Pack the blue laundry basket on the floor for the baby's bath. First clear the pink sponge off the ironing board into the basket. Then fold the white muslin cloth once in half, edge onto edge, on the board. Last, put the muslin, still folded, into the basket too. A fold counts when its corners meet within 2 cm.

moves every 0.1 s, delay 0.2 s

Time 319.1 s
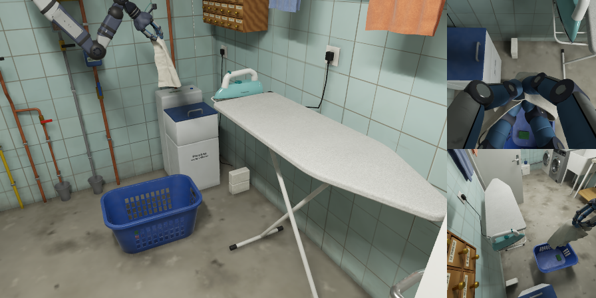C528 R417570692557576530485546412000t500491647i512499648m500507650r490502648e347577655

hold
hold
hold
R500502500
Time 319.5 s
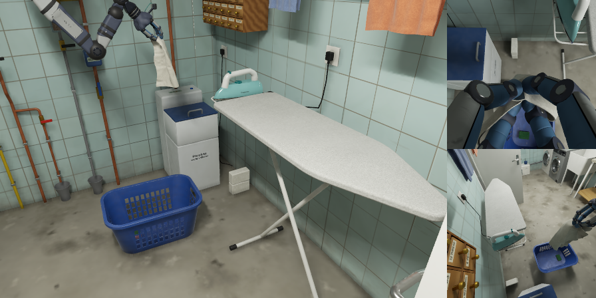C528 R417570692557576530485546412000t500491647i512499648m500507650r490502648e347577655

R500506500e500506500
R500510500e501511500
R500514500e501515501
R500517500e501518500
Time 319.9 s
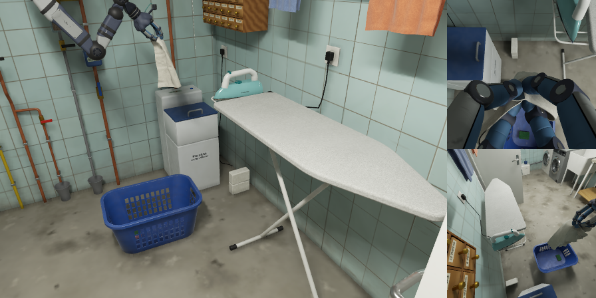C528 R417572692557576530485546412000t500491647i512499648m500507650r490502648e347579655

R500521500e500521500
R500524500e498523499
R500527500e496524498
R500525500e498523499
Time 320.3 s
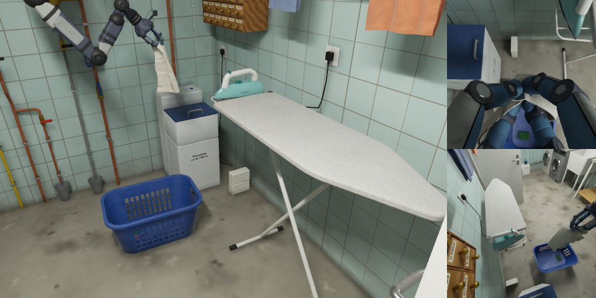C528 R417578692557576530485546412000t500491647i512499648m500507650r490502648e347585655

R500522500e499522500
R500520500e500521500
R500521500e500521500
R500520500e501521500
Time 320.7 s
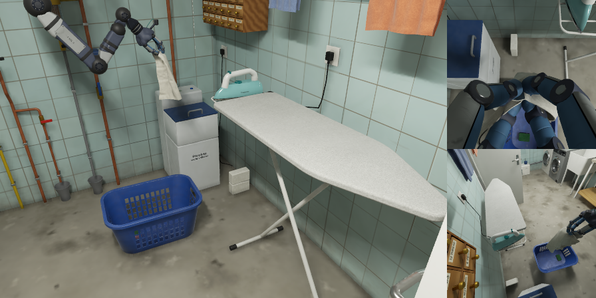C528 R417590692557576530485546412000t500491647i512499648m500507650r490502648e346597654

R500520500e501521500
R500521500e500521500
R500521500e500521500
R500520500e500521500
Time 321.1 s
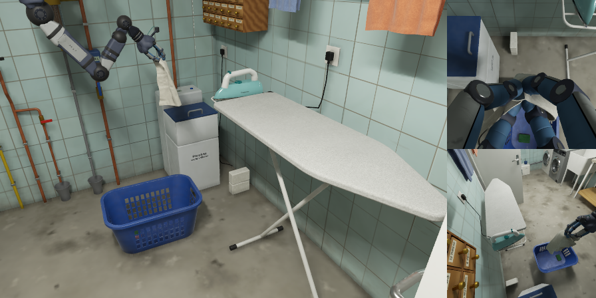C528 R417599692557576530485546412000t500491647i512499648m500507650r490502648e346607654

R500521500e500521500
R500521500e500521500
R500521500e500521500
R500521500e500521500
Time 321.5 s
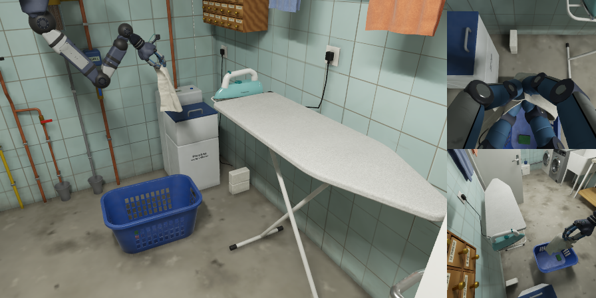C528 R417608692557576530485546412000t500491647i512499648m500507650r490502648e346616654

R500521500e500521500
R500520500e501520500
R500520500e500521500
R500520500e500521500
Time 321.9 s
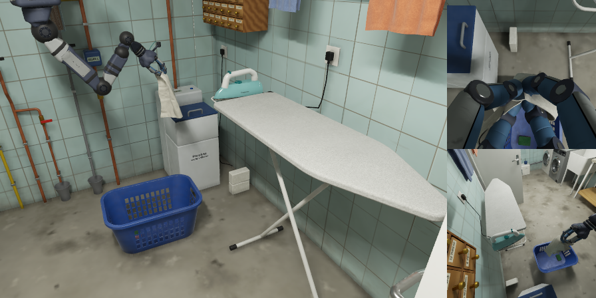C528 R417617692557576530485546412000t500491647i512499648m500507650r490502648e346624654

R500521500e500521500
R500521500e500521500
R500521500e500521500
R500520500e500521500
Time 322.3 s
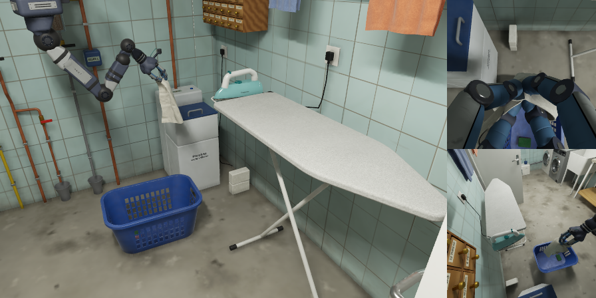C528 R417625692557576530485546412000t500491647i512499648m500507650r490502648e346631654

R500521500e500521500
R500521500e500521500
R500520500e500521500
R500520500e501520500
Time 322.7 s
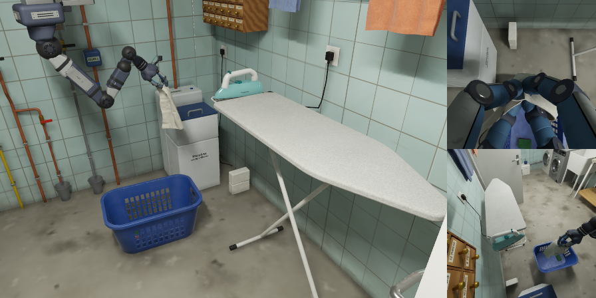C528 R417635692557576530485546412000t500491647i512499648m500507650r490502648e346642654

R500521500e500521500
R500520500e500521500
R500518500e502519501
R500514500e504517502
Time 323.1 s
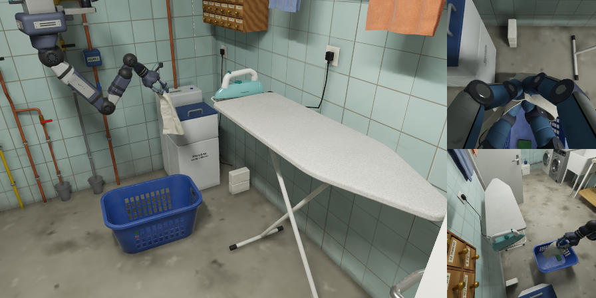C528 R417643692557576530485546412000t500491647i512499648m500507650r490502648e346649654

R500510500e503512502
R500505500e501506501
R500502500
hold
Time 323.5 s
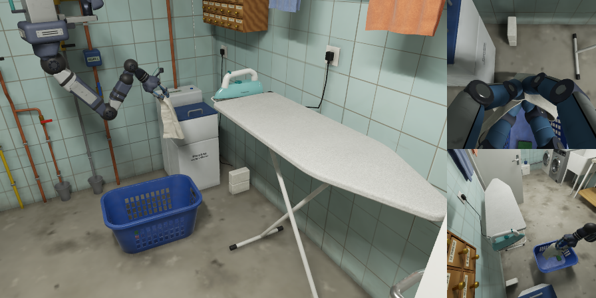C528 R417649692557576530485546412000t500491647i512499648m500507650r490502648e348657655

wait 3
R500501500
R500503500e500503500
R500507500e500507500
R500511500e500511500
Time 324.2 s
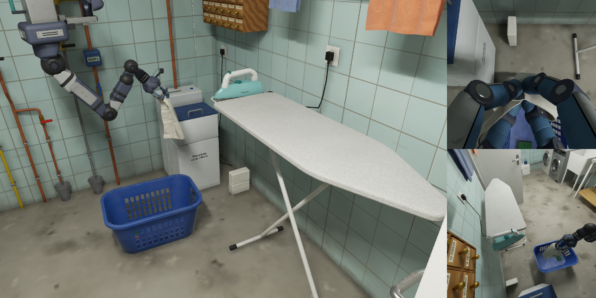C528 R417650692557576530485546412000t500491647i512499648m500507650r490502648e347657655

R500515500e500515500
R500518500e500519500
R500522500e499521500
R500525500e497523499
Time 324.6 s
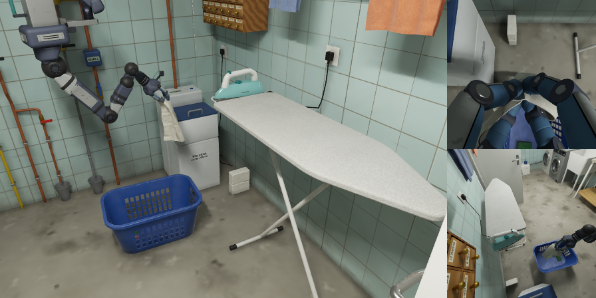C528 R417655692557576530485546412000t500491647i512499648m500507650r490502648e347663655

R500526500e497523498
R500522500e499522499
R500521500e500521500
R500521500e500521500
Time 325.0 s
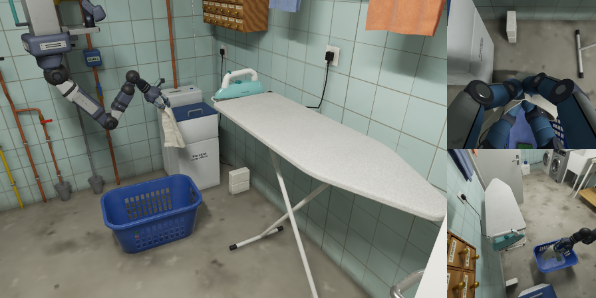C528 R417666692557576530485546412000t500491647i512499648m500507650r490502648e346673654

R500521500e500521500
R500520500e501520500
R500520500e500521500
R500520500e500521500
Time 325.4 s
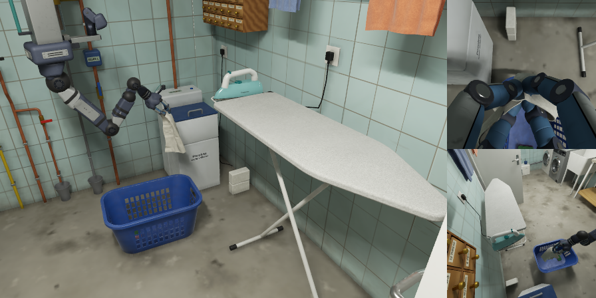C528 R417675692557576530485546412000t500491647i512499648m500507650r490502648e346682654

R500521500e500521500
R500521500e500521500
R500520500e500521500
R500521500e500521500
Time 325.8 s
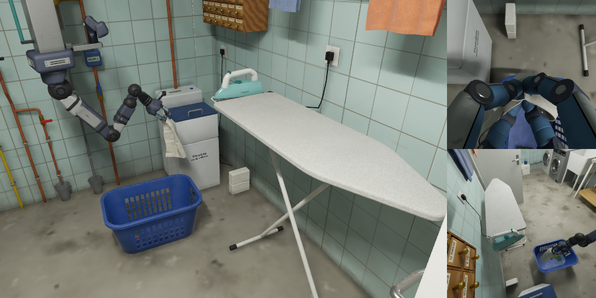C528 R417682692557576530485546412000t500491647i512499648m500507650r490502648e346689654

R500521500e500521500
R500521500e500521500
R500521500e500521500
R500521500e500521500
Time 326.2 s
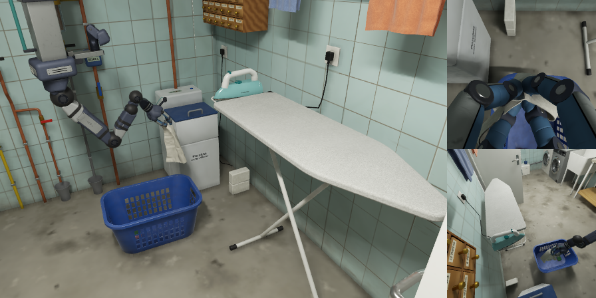C528 R417693692557576530485546412000t500491647i512499648m500507650r490502648e346700654

R500521500e500521500
R500520500e500521500
R500521500e500521500
R500521500e500521500
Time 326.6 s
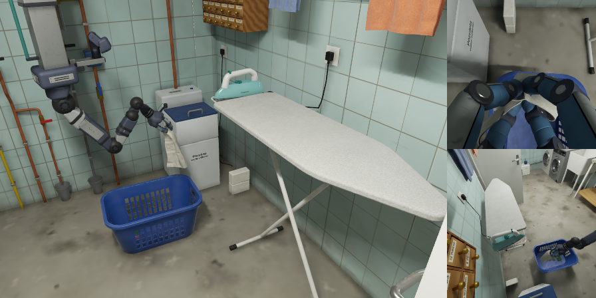C528 R417702692557576530485546412000t500491647i512499648m500507650r490502648e346709654

R500521500e500521500
R500520500e500521500
R500519500e501520500
R500520500e501520500
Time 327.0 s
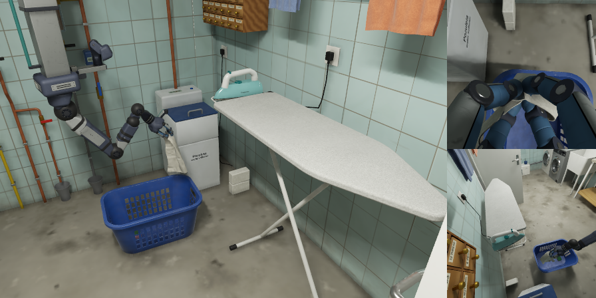C528 R417709692557576530485546412000t500491647i512499648m500507650r490502648e346716654

R500521500e500521500
R500522500e500521500
R500521500e500521500
R500520500e501520500
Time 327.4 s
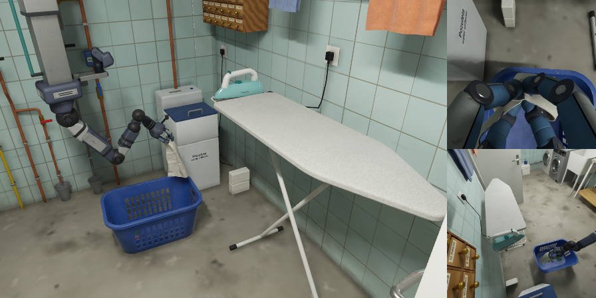C528 R417719692557576530485546412000t500491647i512499648m500507650r490502648e346727654

R500517500e502519501
R500514500e504517502
R500510500e503513501
R500506500e501507500
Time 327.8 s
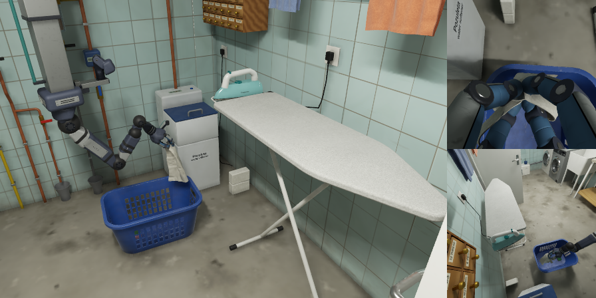C528 R417727692557576530485546412000t500491647i512499648m500507650r490502648e347735655

hold
hold
hold
hold
hold
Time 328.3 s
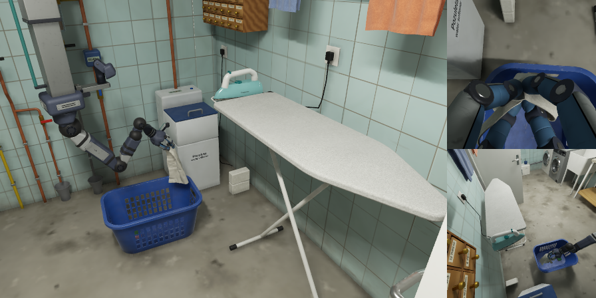C528 R417729692557576530485546412000t500491647i512499648m500507650r490502648e347736655

R503514491498501502500
R506527482497503503500
R507534477496503505500
R506534478495503507500
R507534482495503507500
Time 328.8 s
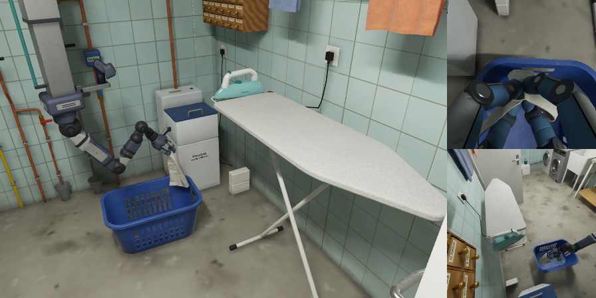C528 R419739686554580526481542411000t500491647i512499648m500507650r490502648e345739651

R508535485496503506500
R508537486496502506500
R508537487496501506500
R508537489497501506500
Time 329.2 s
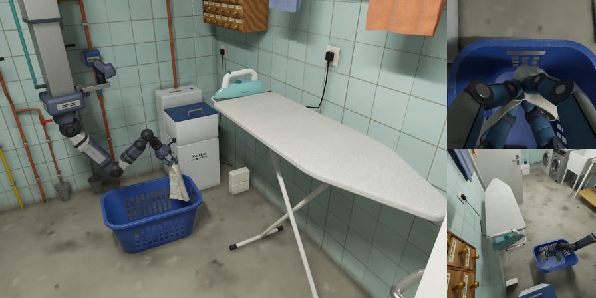C528 R422754678547586518474533410000t500491647i512499648m500507650r490502648e343741648

R508537489497502506500
R508536491497502506500
R508533493498501505500
R508530496499501503500
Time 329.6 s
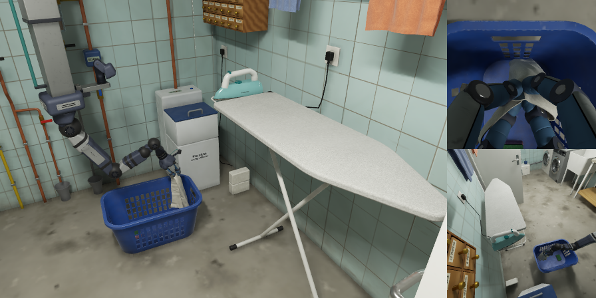C528 R425768674540591514469527409000t500491647i512499648m500507650r490502648e343741646

R507527499499500502500
R507525502499500502500
R509524504
R510524504499500501500
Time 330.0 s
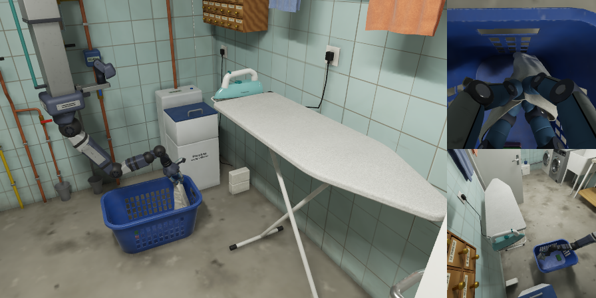C528 R428782673534593512467523409000t500491647i512499648m500507650r490502648e345740646

R508524503
R503522501500500501500
R498519499500500501500
R492515496
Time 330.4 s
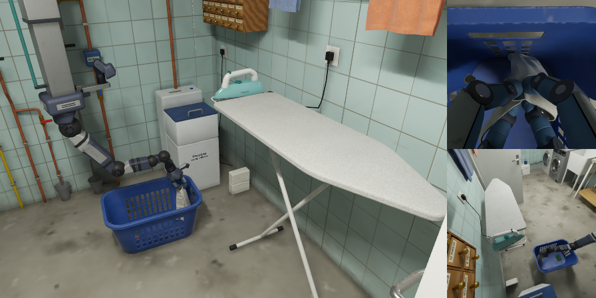C528 R432793674533594511467522408000t500491647i512499648m500507650r490502648e348739647

R487511495
R485509494
R485510493
R483510492
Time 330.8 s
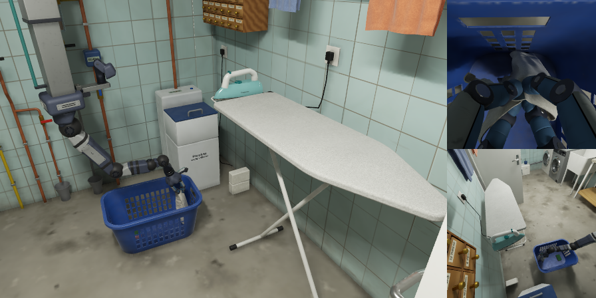C528 R428797673532594511467522408000t500491647i512499648m500507650r490502648e345740645

R480510491
R477512490
R476513490
R475513490
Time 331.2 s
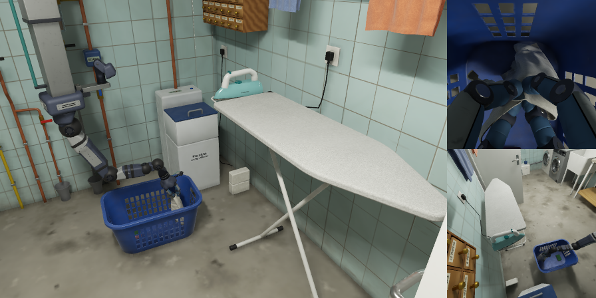C528 R419803669532594511467522408000t500491647i512499648m500507650r490502648e335746642

R475514489499500500500
R475517489
R475519490
R475520489
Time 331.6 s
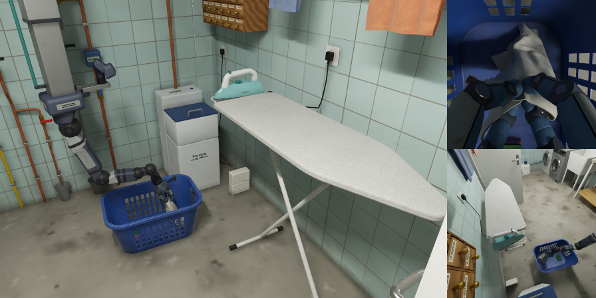C528 R408809664533594510467521408000t500491647i512499648m500507650r490502648e324749638

R475520489
R475521489
R476522490
R477522490
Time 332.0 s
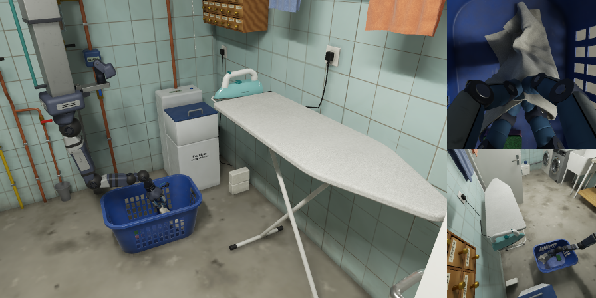C528 R399816660533594510467521408000t500491647i512499648m500507650r490502648e316751635

R478523490499500500500
R480523491
R482523493499500501500
R484523493
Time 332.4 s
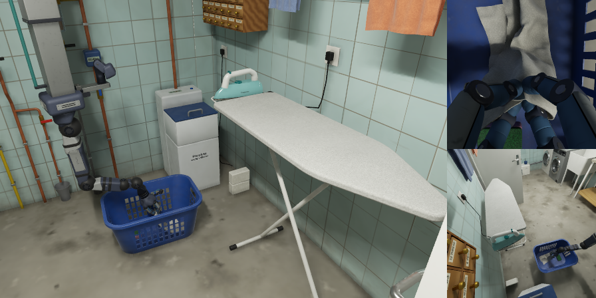C528 R389826656532594509467520408000t500491647i512499648m500507650r490502648e307752633

R485523493499500501500
R486523494
R487522495500500501500
R490519496500500502500
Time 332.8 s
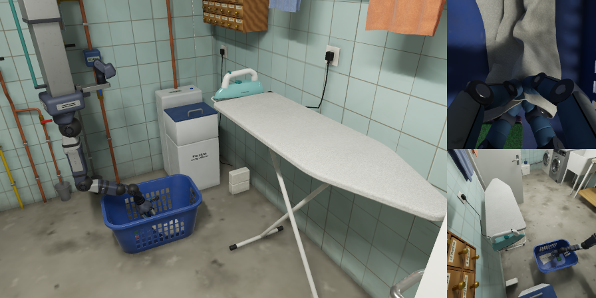C528 R381837653531595508466519408000t500491647i512499648m500507650r490502648e302752632

R492517496
R494516497499500501500
R493516497
R494516498499500501500
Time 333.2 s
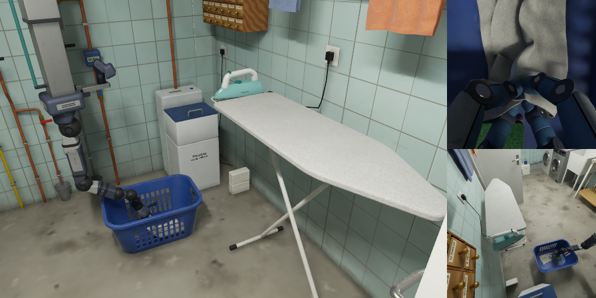C528 R378844651529595508466518408000t500491647i512499648m500507650r490502648e303752632

R494516498500501502500
R494516498
R494515497499500501500
R496509498
